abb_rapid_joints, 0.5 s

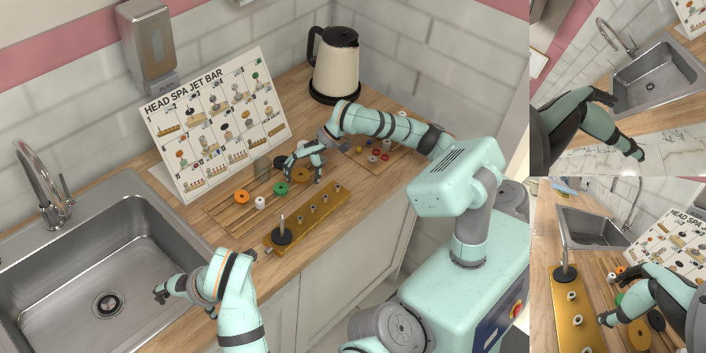R joints 80 42 -37 99 107 -91 62, 529 -9 113, -23 29 -93, 78 62 0, 59, tips 13 4 105, 20 77 106, 5 76 105. L joints 133 125 -77 115 136 -125 83, 356 478 272, 0 1 -100, -91 -42 -1, 81, tips 13 10 103, 18 -89 104, 3 -90 105. Torso joints 179. Base. Camera -88 690 1118, 50 -46 -73, -68 -73 -1
T_ROB_R: MoveAbsJ [80.4,42.5,-37.3,98.8,107.4,-91.4,62.0], vmax, fine, tool0;
T_ROB_R: g_MoveTo 59.4;
T_ROB_R: Set_thumb [12.5,4.4,104.7];
T_ROB_R: Set_index [19.7,76.5,105.5];
T_ROB_R: Set_middle [5.3,76.2,105.4];
T_ROB_L: MoveAbsJ [132.9,124.8,-76.7,114.6,136.4,-125.1,83.3], vmax, fine, tool0;
T_ROB_L: g_MoveTo 80.6;
T_ROB_L: Set_thumb [12.7,10.3,103.3];
T_ROB_L: Set_index [17.8,-89.0,104.3];
T_ROB_L: Set_middle [3.4,-89.5,105.2];
Set_torso [178.7];
Set_base [0.0,0.0,0.0];

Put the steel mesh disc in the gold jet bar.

T_ROB_R: MoveAbsJ [71.8,51.7,-33.4,96.8,104.7,-87.9,56.8], vmax, fine, tool0;
T_ROB_R: g_MoveTo 53.5;
T_ROB_R: Set_thumb [12.6,4.8,103.8];
T_ROB_R: Set_index [19.7,73.2,105.5];
T_ROB_R: Set_middle [5.3,73.0,105.3];
T_ROB_L: MoveAbsJ [132.9,124.8,-76.7,114.5,136.3,-125.1,83.3], vmax, fine, tool0;
Set_base [-0.2,0.0,0.0];
